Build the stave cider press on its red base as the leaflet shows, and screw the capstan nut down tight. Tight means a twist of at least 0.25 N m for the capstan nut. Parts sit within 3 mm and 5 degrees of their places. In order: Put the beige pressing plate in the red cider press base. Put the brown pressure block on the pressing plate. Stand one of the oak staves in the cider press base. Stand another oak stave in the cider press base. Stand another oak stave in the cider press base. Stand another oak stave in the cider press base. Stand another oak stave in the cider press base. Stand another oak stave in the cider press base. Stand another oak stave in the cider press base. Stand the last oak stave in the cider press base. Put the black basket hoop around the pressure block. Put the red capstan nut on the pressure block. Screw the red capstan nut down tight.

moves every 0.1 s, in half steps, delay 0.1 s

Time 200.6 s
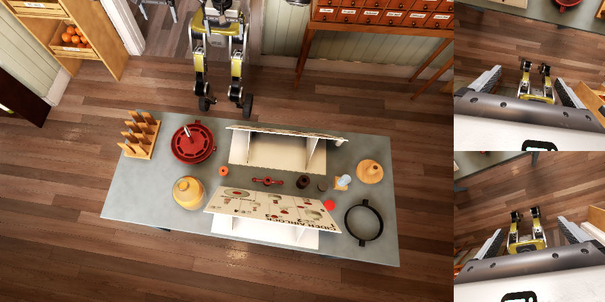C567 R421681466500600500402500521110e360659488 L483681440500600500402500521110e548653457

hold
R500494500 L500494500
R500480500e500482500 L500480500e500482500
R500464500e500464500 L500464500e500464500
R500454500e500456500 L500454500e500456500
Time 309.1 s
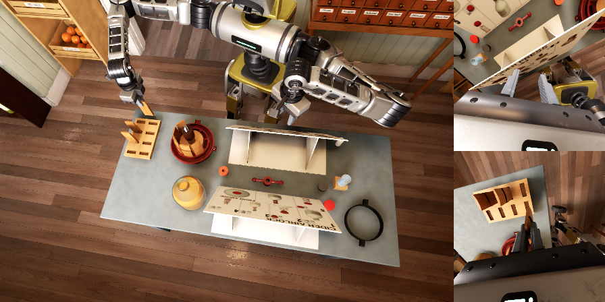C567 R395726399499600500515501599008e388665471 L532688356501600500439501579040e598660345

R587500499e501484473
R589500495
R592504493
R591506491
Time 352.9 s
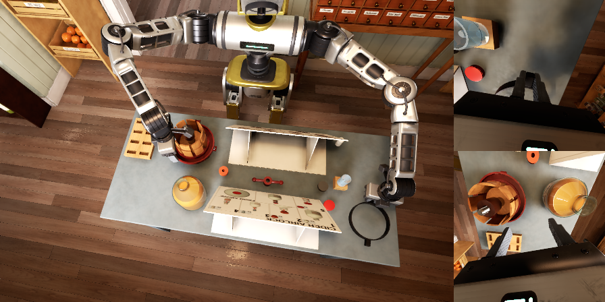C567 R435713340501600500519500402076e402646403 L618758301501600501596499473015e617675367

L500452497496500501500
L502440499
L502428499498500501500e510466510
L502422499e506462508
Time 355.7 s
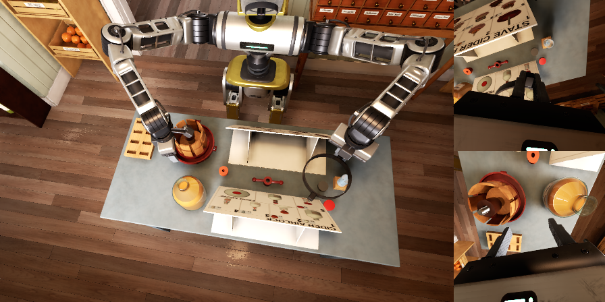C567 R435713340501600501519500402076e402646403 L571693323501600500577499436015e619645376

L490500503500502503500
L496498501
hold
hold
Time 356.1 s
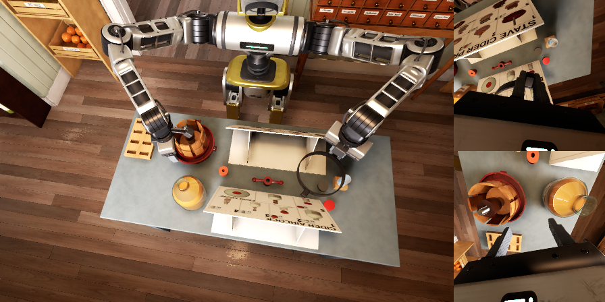C567 R435713340501600500519500402076e402646403 L568693324500600500575500434015e619645376

B500500496
B500500483
B500500466
R497500503 B500500451
L496498501 B500500440
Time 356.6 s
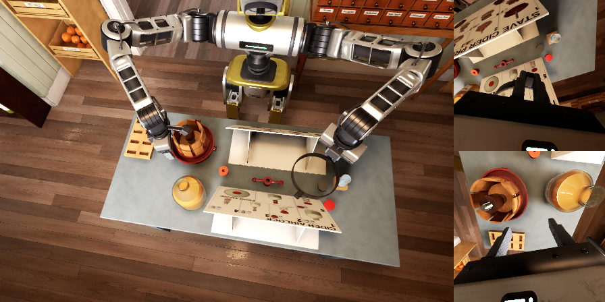C567 R430713344500600500513500401076e400646409 L562694322500600500572500430015e615645370

R497500503 L497498500 B500500435
L497498500 B500500436
R500500500 B500500443
B500500454
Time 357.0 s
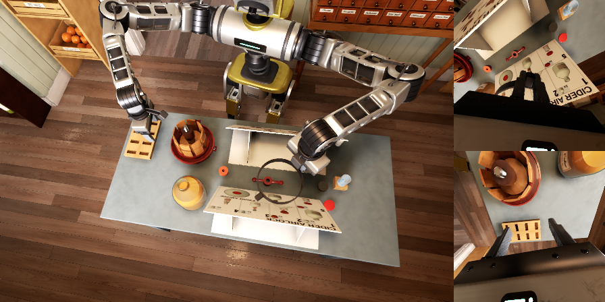C567 R412713363501600500494500400076e395646432 L537693315500600500557500418015e598645353

L503498500 B500500469
R502500499 B500500486
R503500497 L504498499498500501500
hold
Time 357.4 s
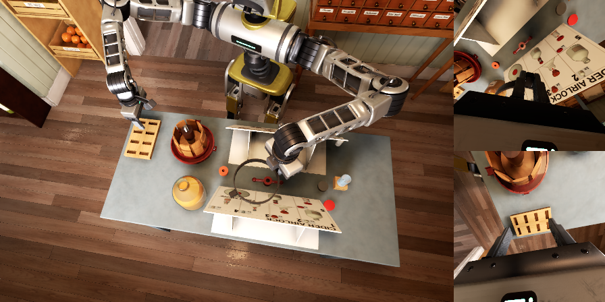C567 R404713374501600500484500401076e395646445 L524693314500600500548500413015e589645345

hold
hold
L490498510498504501500
L480498519498508501500
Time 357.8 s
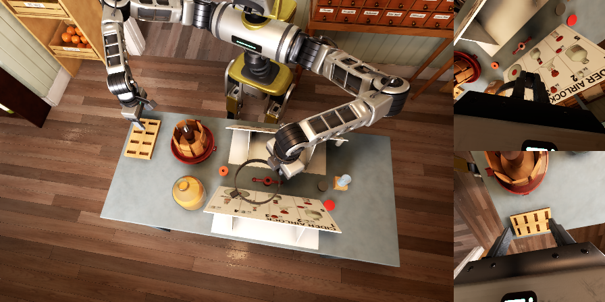C567 R405713373501600500485500401076e395646444 L525693314500600500549500413015e589645345

L469498528498510501500
L461498537501514502500
L453498543501516502500
L445498547498518501500
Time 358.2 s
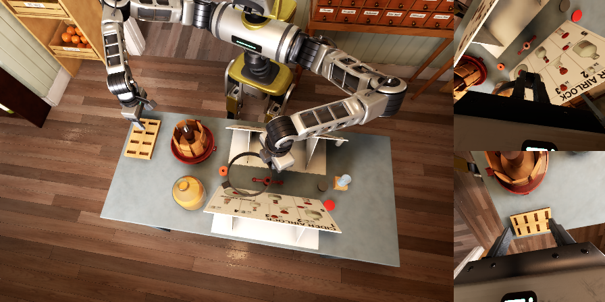C567 R405713373501600500485500401076e395646444 L519693320500600500542500409015e586644345

L445498547498520501500
L447498548500520503500e461482496
L445498547501518502500e459480497
L445496547501518502500e453482497
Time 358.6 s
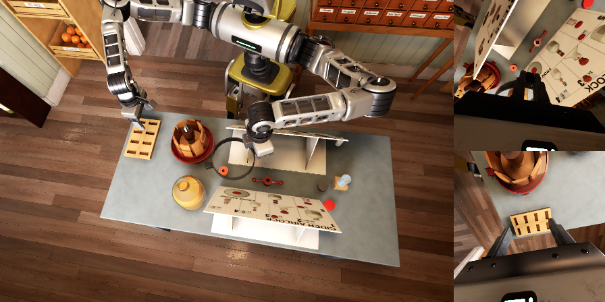C567 R405713373501600500485500401076e395646444 L507694330500600499528499404015e578641343

L445498547500518503500
L447500546500520503500
L450500546500520503500
L448500547500518503500
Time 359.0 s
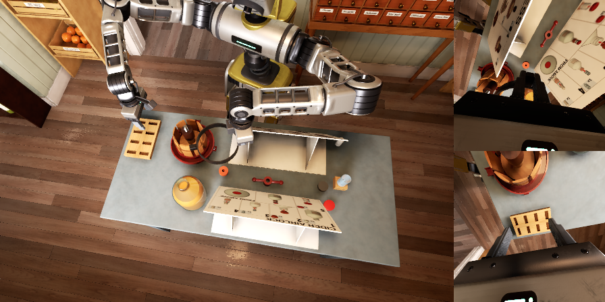C567 R405713373501600500485500401076e395646444 L495694340500600500514500401015e567638342

L447500548498518501500
L447498548500518500500
L449498549501518502500
L449502549500520503500e446490510
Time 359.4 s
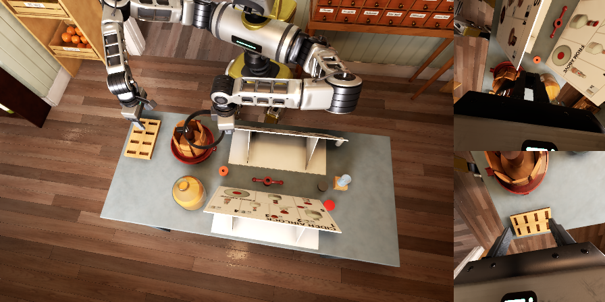C567 R405713373501600500485500401076e395646444 L484694351501600499499499400015e555636343

L447510546500520503500e442494511
L446518541501516502500e441504509
L451536529501510502500e447514504
L457550517e453520502
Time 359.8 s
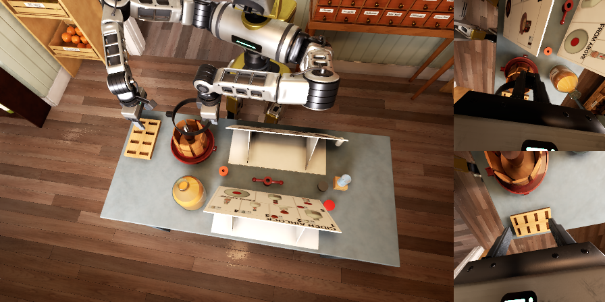C567 R405713373501600500485500401076e395646444 L473696361501600500485500401015e542635345

L464556509
L467560506
L472564507
L479566506
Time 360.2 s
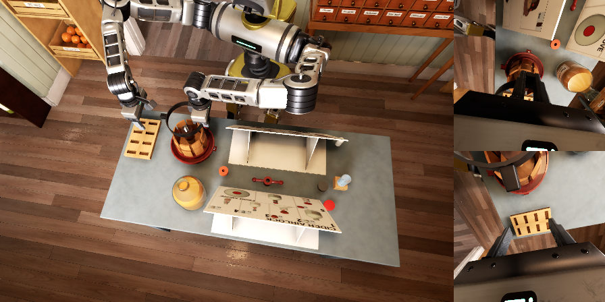C567 R405713373501600500485500401076e395646444 L464709364501600500484500401015e532640345

L488566504
L494562502
L498552501
L500540500
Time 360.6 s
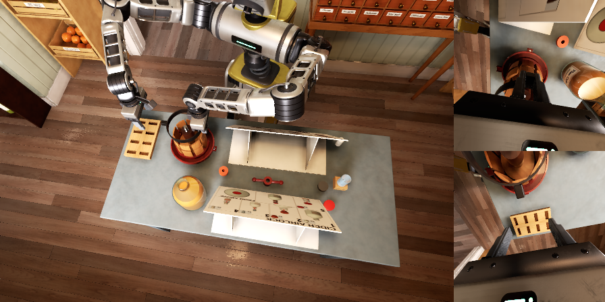C567 R405713373501600500485500401076e395646444 L461723365501600500484500401015e527648345

L500528500
L498516501
L498506501
hold
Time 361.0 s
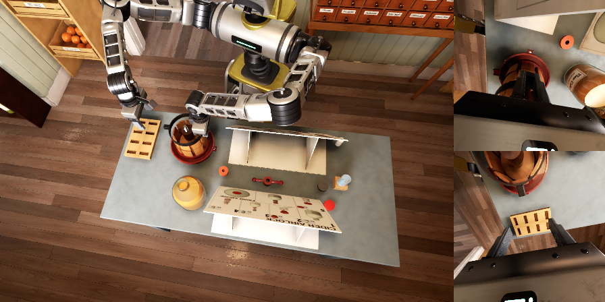C567 R405713373501600500485500401076e395646444 L461730365500600500484500401015e525651344

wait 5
L499500498
L499504498
L500506500503500503500
L498506501
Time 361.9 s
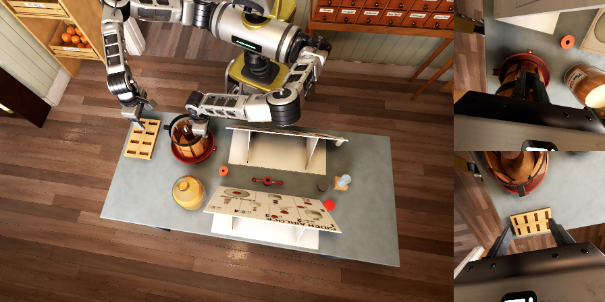C567 R405713373501600500485500401076e395646444 L461731365500600500484500401015e525652344

L500504500
L499506498
L499506498
L500508500
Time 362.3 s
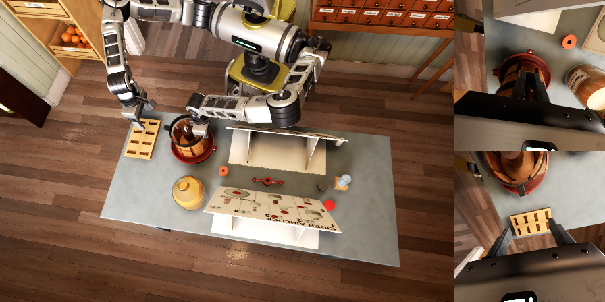C567 R405713373501600500485500401076e395646444 L461733365500600501484501401015e525653343

L498508501
L500506503
L500506500e495496504
L500508500e495496504
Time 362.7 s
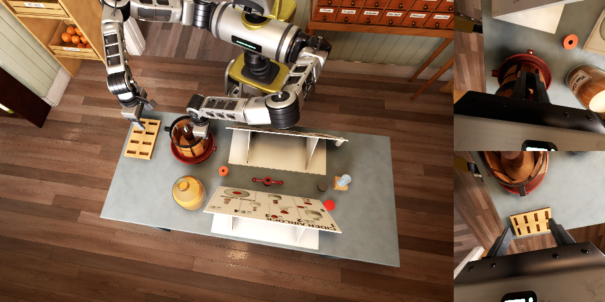C567 R405713373501600500485500401076e395646444 L461735365500600501484501401015e524654343

L500506500e497504500
L500506500
L500506500
L500506500
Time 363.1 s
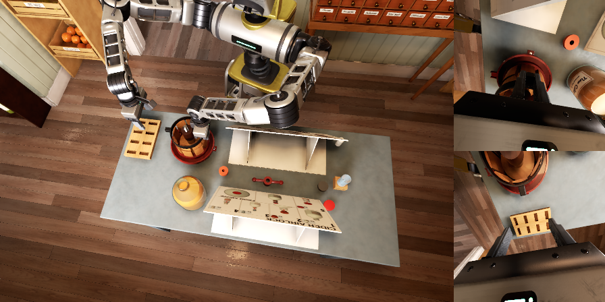C567 R405713373501600500485500401076e395646444 L461737365500600501484501401015e524654344

L500506500
L500506500
L500506500
L500508500
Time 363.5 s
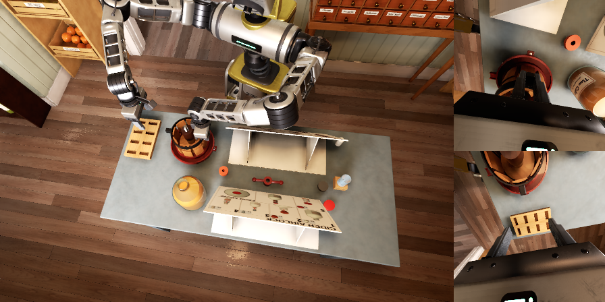C567 R405713373501600500485500401076e395646444 L461739365500600501484501401015e524655344

L500508500
L500508500
L498506501
L498506501
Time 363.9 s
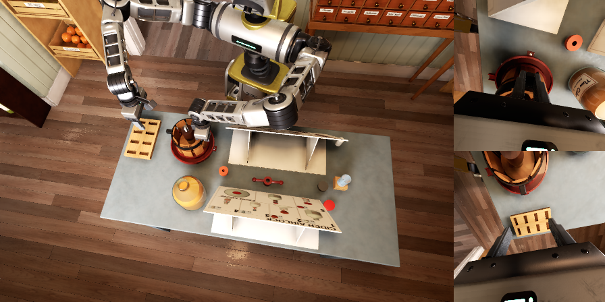C567 R405713373501600500485500401076e395646444 L461741365500600501484501401015e523656343

L498506501
L500506500
L500506500
L499506498
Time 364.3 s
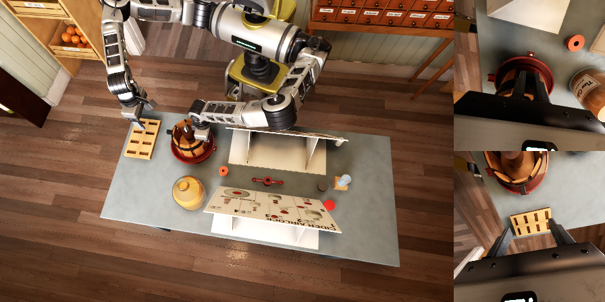C567 R405713373501600500485500401076e395646444 L461742365500600501484501401015e523657343

L497506500
L498506501
L501506502
L500498500
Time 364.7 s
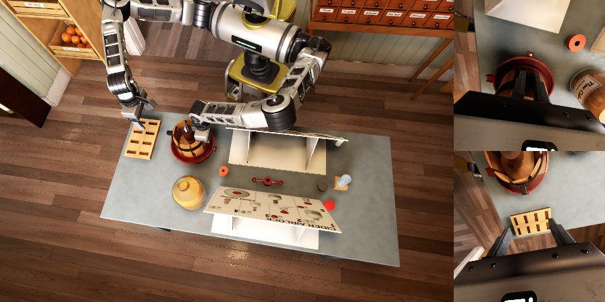C567 R405713373501600500485500401076e395646444 L460744365499600500484500401015e522658343

hold
hold
hold
hold
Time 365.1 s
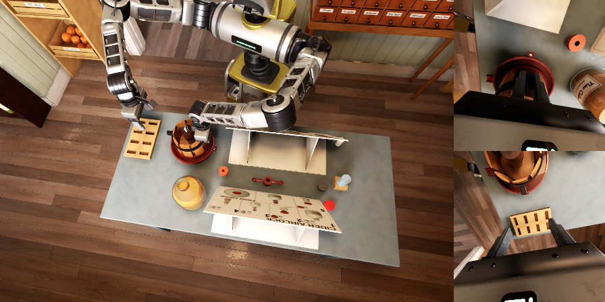C567 R405713373501600500485500401076e395646444 L460744365500600501484500401015e522658343

hold
L500500500
hold
hold
L500502500500500500520
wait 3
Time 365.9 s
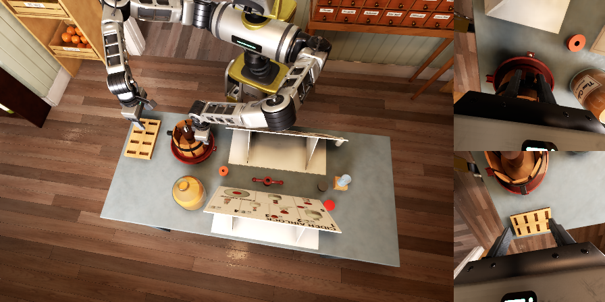C567 R405713373501600500485500401076e395646444 L460744365500600500484500401035e522658344

hold
hold
L503486500
R497500500500500497500 L504468502
R496500501499500496500 L506450501
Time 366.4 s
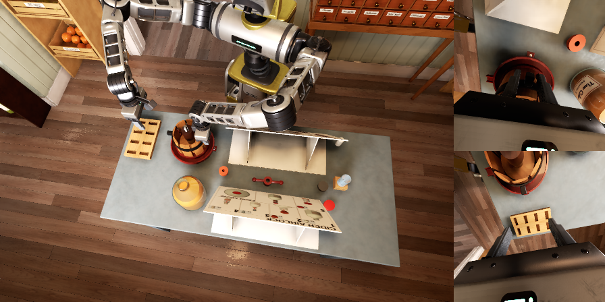C567 R405713373501600500485500401076e395646444 L461743365500600500484500401035e523658343

R494500502499500493500 L506436498
R494500502498500491500 L505426493
R494500502498500491500 L504422486500500500504
R494500502499500493500 L505428465
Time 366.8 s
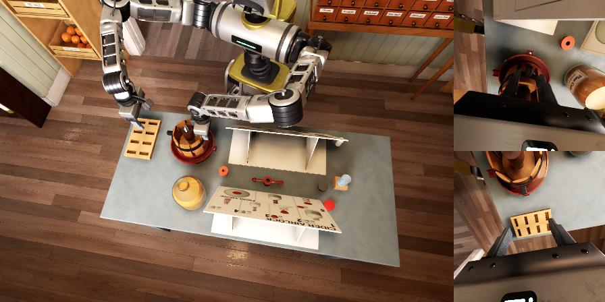C567 R403713374506600499485500401076e394647445 L462730365499600500484500401035e527651343

R493500501499500493500 L504440445499498498500
R493500501498500491500 L502464429
R493500501498500491500 L501484419500498500505
R493500501498500491500 L506496415
